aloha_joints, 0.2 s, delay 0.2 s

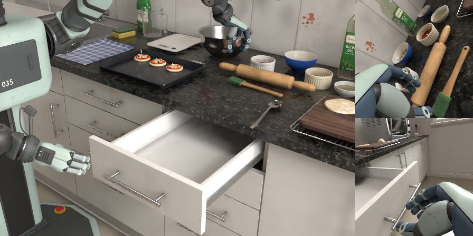R joints 110 54 44 132 -5 25 -22, 443 -47 839, 0 82 -57, 100 0 0, 23, tips 13 20 104, 17 55 105, 4 56 105, -10 56 102. L joints 134 1 -62 78 -28 -32 50, 519 550 991, 0 0 -100, -42 -91 0, 34, tips 13 -16 104, 20 -63 105, 5 -63 105, -9 -34 56. Torso joints 600. Camera 1155 -564 1391, -55 70 -46, 78 62 0
[2.336, 0.015, -1.077, 1.364, -0.495, -0.554, 0.878, 0.43, 0.013, -0.016, 0.104, 0.020, -0.063, 0.105, 0.005, -0.063, 0.105, -0.009, -0.034, 0.056, 1.914, 0.942, 0.767, 2.307, -0.090, 0.444, -0.385, 0.29, 0.013, 0.020, 0.104, 0.017, 0.055, 0.105, 0.004, 0.056, 0.105, -0.010, 0.056, 0.102, 0.600]

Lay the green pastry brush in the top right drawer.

[2.188, 0.125, -0.971, 1.052, -0.342, -0.797, 1.124, 0.43, 0.013, -0.015, 0.105, 0.020, -0.063, 0.105, 0.005, -0.063, 0.105, -0.009, -0.034, 0.056, 1.584, 1.002, 0.733, 2.272, -0.513, 0.311, -0.670, 0.11, 0.013, 0.027, 0.105, 0.017, 0.046, 0.105, 0.004, 0.048, 0.105, -0.010, 0.048, 0.102, 0.600]
